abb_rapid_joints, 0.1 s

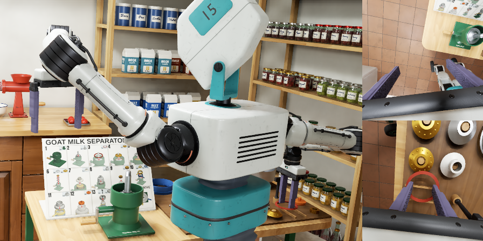R joints 105 119 -118 103 -101 77 -84, 202 -605 857, 0 0 -100, 94 -33 0, 52. L joints -25 135 42 93 -49 94 -149, 426 310 1208, 0 0 -100, 0 -100 0, 128. Torso joints 406. Base. Camera -799 1010 1530, 70 -69 -20, -69 -72 8
T_ROB_R: MoveAbsJ [104.8,118.8,-118.3,103.1,-100.7,76.9,-83.5], vmax, fine, tool0;
T_ROB_R: g_MoveTo 52.2;
T_ROB_L: MoveAbsJ [-25.2,135.4,41.6,93.1,-49.5,94.0,-149.3], vmax, fine, tool0;
T_ROB_L: g_MoveTo 128.0;
Set_torso [406.5];
Set_base [0.0,0.0,0.0];

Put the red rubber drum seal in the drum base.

T_ROB_R: MoveAbsJ [105.1,117.1,-117.2,111.8,-101.5,80.1,-73.6], vmax, fine, tool0;
T_ROB_R: g_MoveTo 58.2;
